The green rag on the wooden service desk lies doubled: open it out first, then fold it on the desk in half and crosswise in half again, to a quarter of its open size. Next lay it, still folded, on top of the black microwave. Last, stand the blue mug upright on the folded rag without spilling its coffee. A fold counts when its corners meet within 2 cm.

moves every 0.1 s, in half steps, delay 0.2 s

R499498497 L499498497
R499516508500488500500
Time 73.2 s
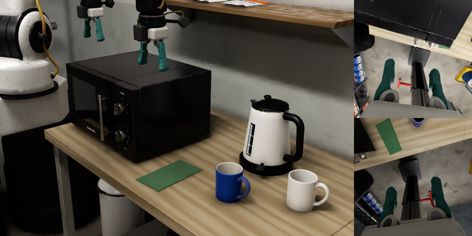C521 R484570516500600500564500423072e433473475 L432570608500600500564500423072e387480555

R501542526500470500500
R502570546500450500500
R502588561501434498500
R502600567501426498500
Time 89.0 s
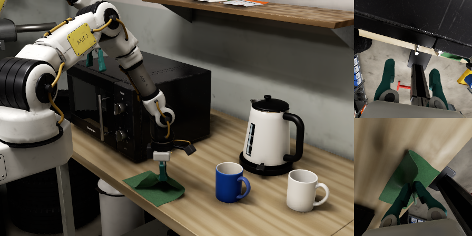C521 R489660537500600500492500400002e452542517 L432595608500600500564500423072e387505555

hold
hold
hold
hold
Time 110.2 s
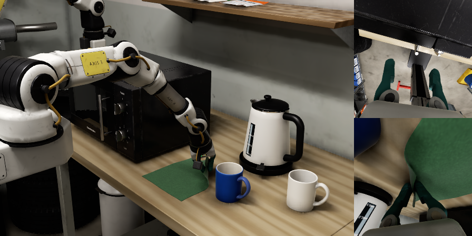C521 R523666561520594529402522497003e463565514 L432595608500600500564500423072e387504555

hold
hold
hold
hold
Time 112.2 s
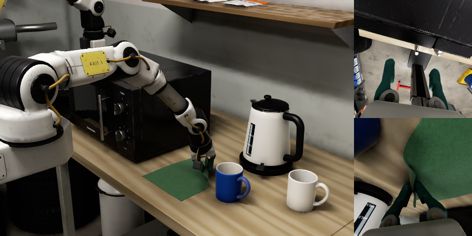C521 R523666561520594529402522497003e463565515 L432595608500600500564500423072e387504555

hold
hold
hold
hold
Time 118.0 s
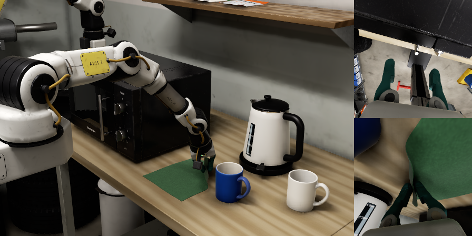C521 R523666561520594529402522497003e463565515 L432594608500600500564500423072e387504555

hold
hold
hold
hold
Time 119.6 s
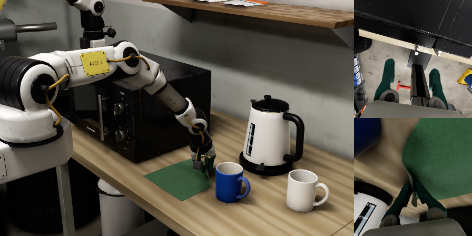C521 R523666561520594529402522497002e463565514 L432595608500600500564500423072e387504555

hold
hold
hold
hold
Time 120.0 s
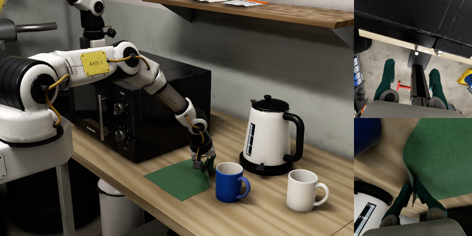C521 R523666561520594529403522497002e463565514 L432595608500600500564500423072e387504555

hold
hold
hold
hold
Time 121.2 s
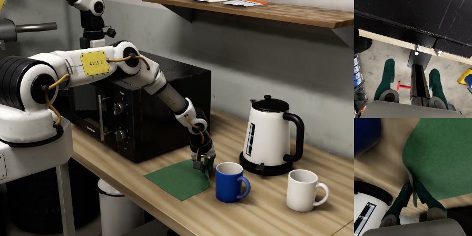C521 R523666561520594528402522497002e463565514 L432595608500600500564500423072e387504555

hold
hold
hold
hold
hold
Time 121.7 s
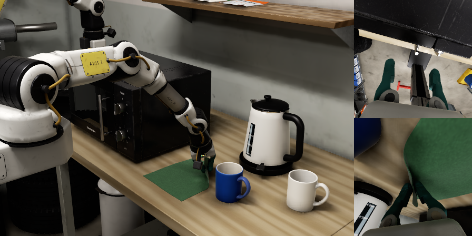C521 R523666561520594528402522497002e463565514 L432595608500600500564500423072e387504555

hold
hold
hold
R505498498500502496516
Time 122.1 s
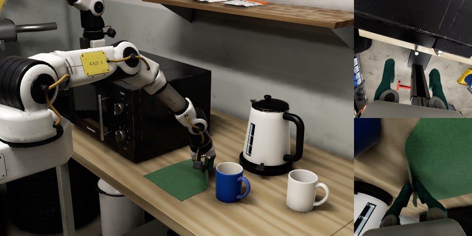C521 R523666561520594529402522497002e463565514 L432595608500600500564500423072e387504555

R510496497497504490535
R514494497498504489500
R513494499500502489540
R514496497503502493540
R514496497505502493540
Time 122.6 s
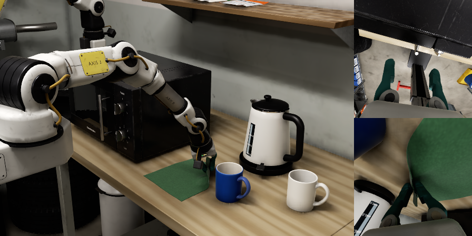C521 R526666561526593527404528499004e462566515 L432595608500600500564500423072e387504555

R516496498505500493538
R513496499505500493500
hold
hold
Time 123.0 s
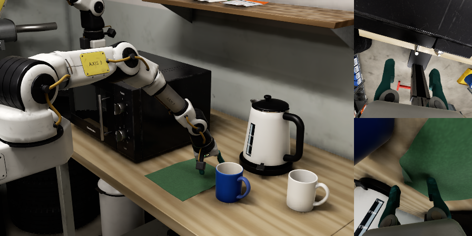C521 R529665561531591529405532500072e463566514 L432595608500600500564500423072e387504555

hold
R499498497
hold
hold
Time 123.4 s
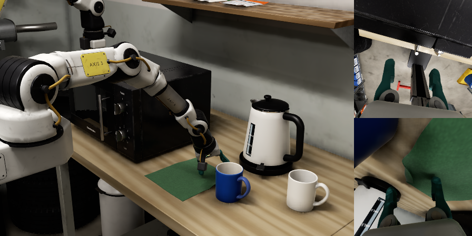C521 R529665561532590530406533501072e463566514 L432595608500600500564500423072e387504555

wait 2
R486470503488476493500
R473446509475450486500
R468450516465424478500
R471476515465410474500
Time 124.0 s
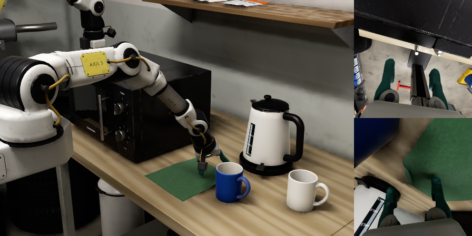C521 R528662562532590529407536490072e461561516 L432595608500600500564500423072e387504555

R475494516464402471500
R477498515466402472500
R477500517466402472500
R475500514466400472500
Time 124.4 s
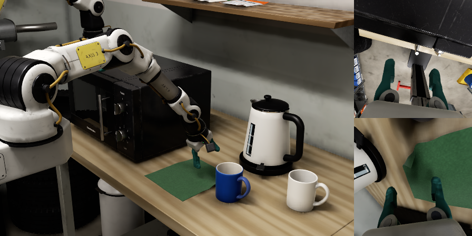C521 R523658565531591526440540431072e459558517 L432595608500600500564500423072e387504555

R475504516466400470500
R479510516467402468500
R488528515470408467500
R496544511474416467500
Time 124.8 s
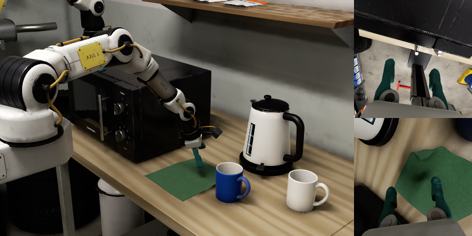C521 R518659569532591526507525404072e459557517 L432594608500600500564500423072e387504555

R505544504482436474500
R515530493490458481500
R523516483496478488500
R528506477
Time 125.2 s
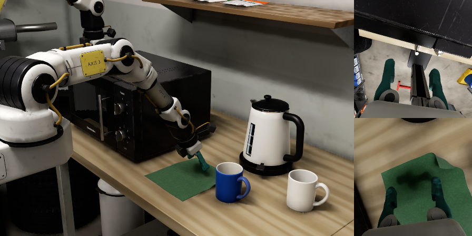C521 R518667571536589529558503419072e461565516 L432595608500600500564500423072e387504555

R530502473503500497500
R530500473
R529500475503500499500
R526496478501500498500
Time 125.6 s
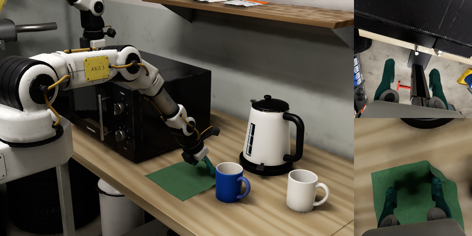C521 R524669567538587531563500423072e465566513 L432594608500600500564500423072e387504555

R510476485497500501500
R489456489493500508500
R453450482483502521500
R421454470475504533500
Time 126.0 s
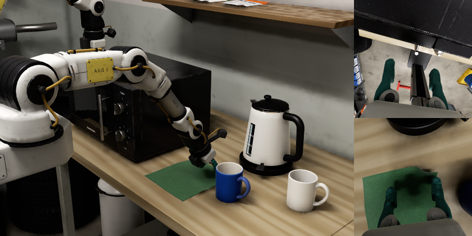C521 R528666564537588531564500423072e467562511 L432595608500600500564500423072e387504555

R397466461467504541500
R392476457464504544500
R407486463469504537500
R430488471476504529500
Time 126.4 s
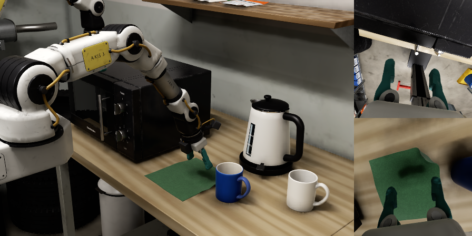C521 R512658558517597514562500422072e464550512 L432595608500600500564500423072e387504555

R458494482487502518500
hold
R495498496
hold
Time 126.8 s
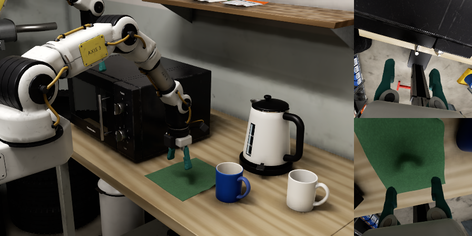C521 R500657553501600501561500421072e463548513 L432595608500600500564500423072e387504555

hold
hold
R497524501500502500500
R497548503
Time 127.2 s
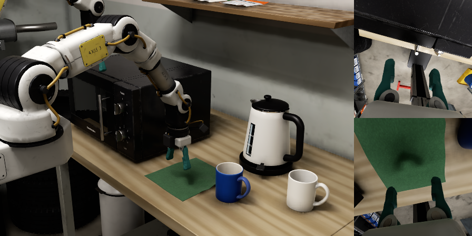C521 R500657553500600501561500421072e463548513 L432595608500600500564500423072e387504555

R495556502497502501500
R497546501
R498538499500502500500
R499532497
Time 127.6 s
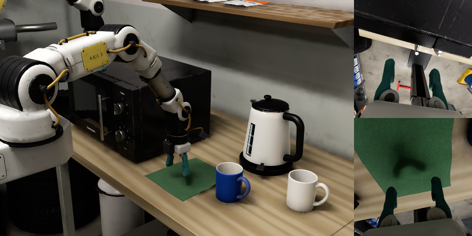C521 R500665554499600499560500420072e463557514 L432595608500600500564500423072e387504555

R497526497
R495522496
R484512492501498498500
R468506483
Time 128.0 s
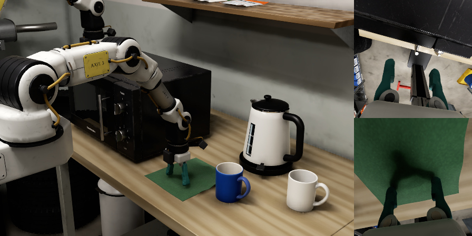C521 R500672554499600499559500419072e463563514 L432594608500600500564500423072e387504555

R447502476500496500500
R435502469500496500500
R430502465500496500500
R432502465500496500500
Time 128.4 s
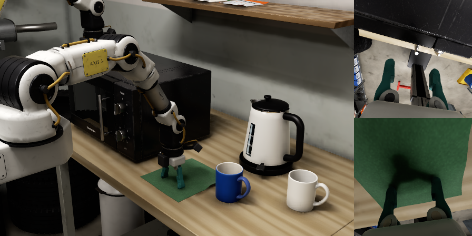C521 R493673551500600500560500420072e461556515 L432595608500600500564500423072e387504555

R440502471497496501500
R451502477497496501500
R470502484
hold
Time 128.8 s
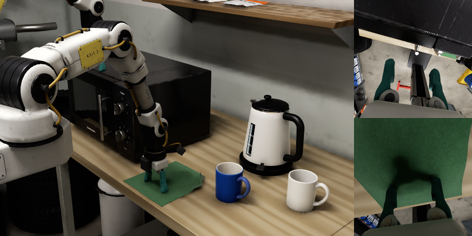C521 R480672546500600500563500422072e457550517 L432595608500600500564500423072e387504555

hold
hold
hold
hold
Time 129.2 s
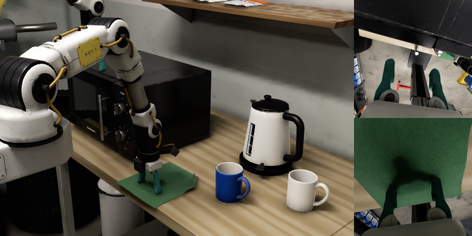C521 R478673545500600500563500422072e457550517 L432595608500600500564500423072e387504555

R495502492
R490502488500500500500
R488502487
R490502488
R493502491
R496498494
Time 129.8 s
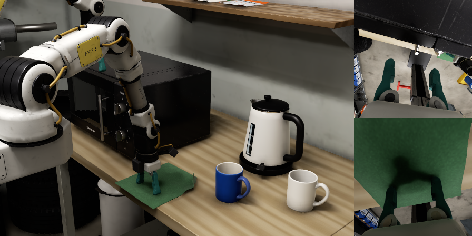C521 R477673543500600500563500422072e457549517 L432595608500600500564500423072e387504555

R503478499500494500500
R512456502499484502500
R531458510501460503500
R549480519502438505500
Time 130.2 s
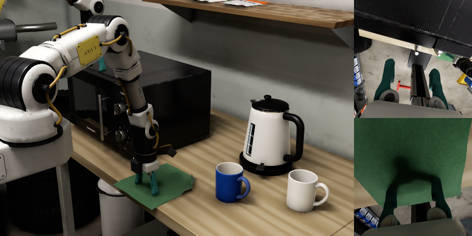C521 R476670543500600500565500424072e457546516 L432595608500600500564500423072e387504555

R560494523503424508500
R564498524503422508500
R559496518504432506500
R556496515503444503500
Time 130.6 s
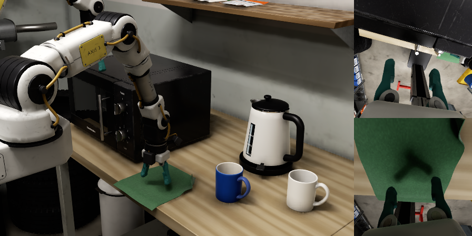C521 R486666547495600500591504458072e466549510 L432594608500600500564500423072e387504555

R554498505504466501500
R550502498502486501500
R545506494
R541510494
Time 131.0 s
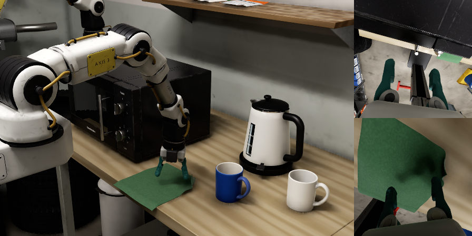C521 R498666550493600500599507490072e472556506 L432594608500600500564500423072e387504555

R534514494
R529516496
R523516496
R517514496
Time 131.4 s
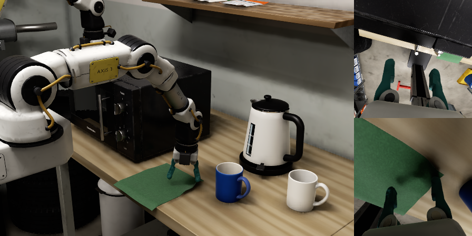C521 R506669549492600500599508490072e474563504 L432594608500600500564500423072e387504555

R512512496
R507508498
R503506499
R501498498
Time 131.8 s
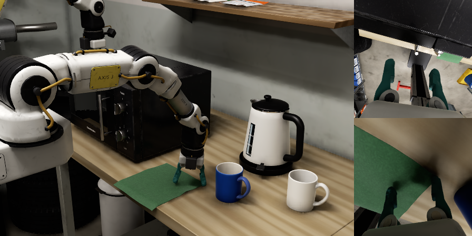C521 R509672548492600500599508490072e474567504 L432594608500600500564500423072e387504555

R494480498
R481460499500500500500
R446452501500500496500
R410456500500500494500
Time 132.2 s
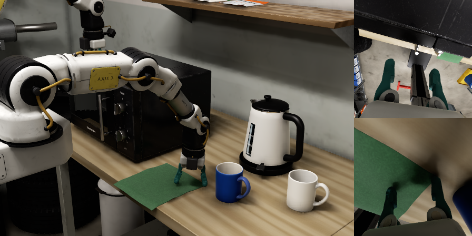C521 R509670549493600500599507490072e474563504 L432595608500600500564500423072e387504555

R389460500498500493500
R391466499498500493500
R410472500
R432480500499500497500
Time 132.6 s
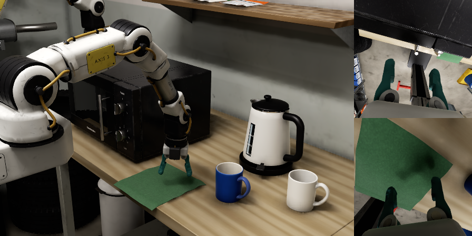C521 R492661549498600500599502490072e466545509 L432594608500600500564500423072e387504555

R462488498
hold
R497498497
hold
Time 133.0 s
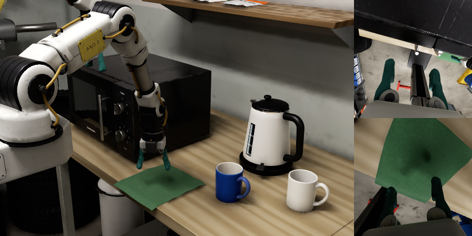C521 R481658549500600500600500490072e461540511 L432595608500600500564500423072e387504555

hold
hold
R494498498501492496500
R490500498502482494494
R485502501504472491500
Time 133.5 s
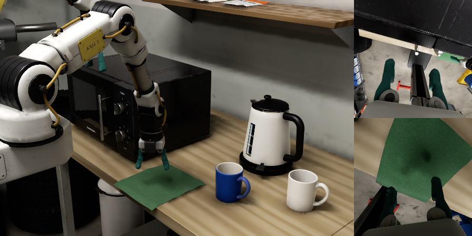C521 R480658549500600500600500492072e460540511 L432595608500600500564500423072e387504555

R483502500502466488490
R483502500502462488500
R480502501504462489489
R480502501504464489500
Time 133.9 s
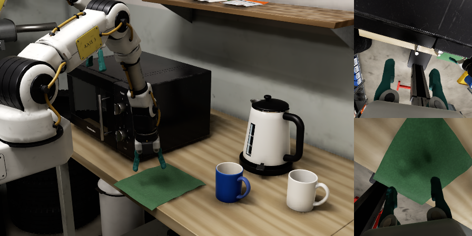C521 R477659550507600502599493514062e456538513 L432595608500600500564500423072e387504555

R481502499504464489496
R481502499504462489500
R481502499505462487496
R478502500505464487500
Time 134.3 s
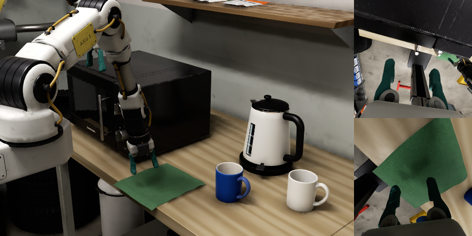C521 R474660550513599508591485538055e451537516 L432595608500600500564500423072e387504555

R479502498506466485500
R485500499504478491500
hold
R499498497e488502504
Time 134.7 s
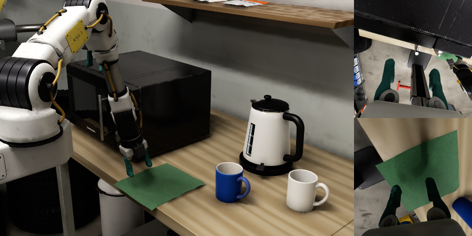C521 R470660550519597515579476557051e443537519 L432595608500600500564500423072e387504555

hold
hold
R496498499501500498500
R488502493506496489500
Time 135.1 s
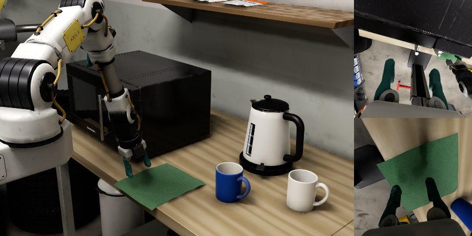C521 R470660550519597515579476557051e441537520 L432595608500600500564500423072e387505555

R475504486514490480500e447506516
R467504481519490473500e429510518
R465502478523496468500e414520519
R464502476525500469500e404532517
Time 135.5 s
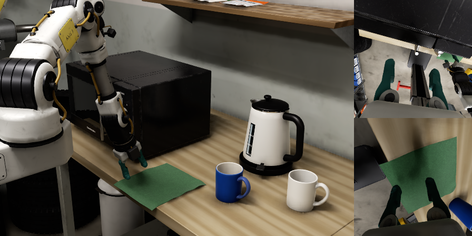C521 R466661549529593523573463558051e432538522 L432594608500600500564500423072e387504555

R464504476527500469500
R464510476527500469500
R464518476525500469500
R470532478517500477500
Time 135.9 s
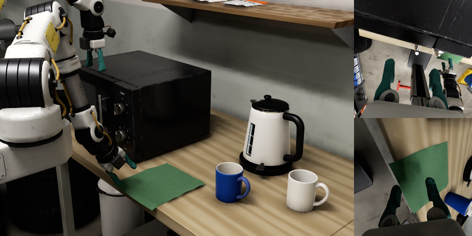C521 R459662544547580538562440550051e414545525 L432595608500600500564500423072e388504555

R479546481509500486500
R489538489
R496518494
hold
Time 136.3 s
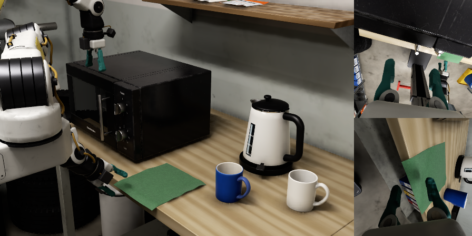C521 R455670541555571544555429545051e404558525 L432595608500600500564500423072e388504555

hold
R505500504
R514502509502500501500
R518504513
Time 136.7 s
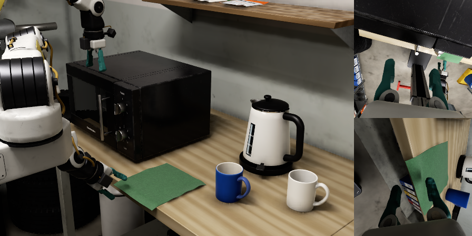C521 R455670542555571544555429545051e404558525 L432595608500600500564500423072e388504555

R517504511
R515504510500498500500
R514504509
R509502505
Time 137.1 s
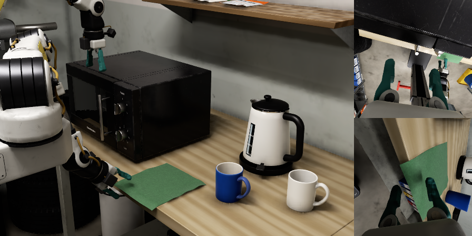C521 R459671545555571545555429545051e407560526 L432595608500600500564500423072e388504555

hold
hold
R499498497502500501460
R499498497502500501460
R501498498500500500460
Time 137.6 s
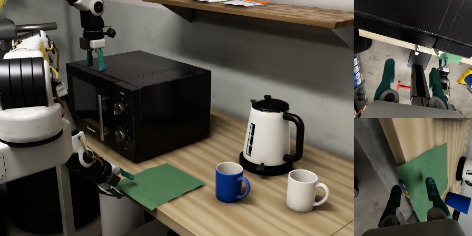C521 R460672545555571545555429545051e408560526 L432595608500600500564500423072e388504555

R501498498500500500500
hold
R499498497500500500461
hold
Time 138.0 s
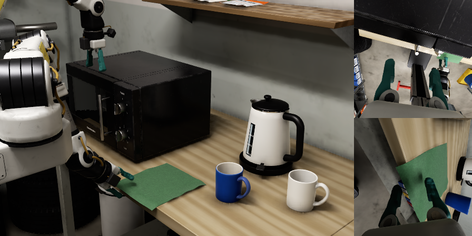C521 R460672546555571545555429545027e408560526 L432595608500600500564500423072e388504555

hold
hold
hold
hold
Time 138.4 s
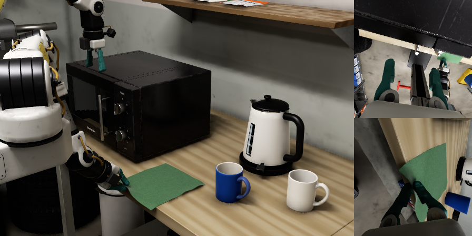C521 R460671546555570545554429545002e408560526 L432595608500600500564500423072e388504555

hold
hold
R506472502492500510500
R512444507487500518500
R520430514480502524500
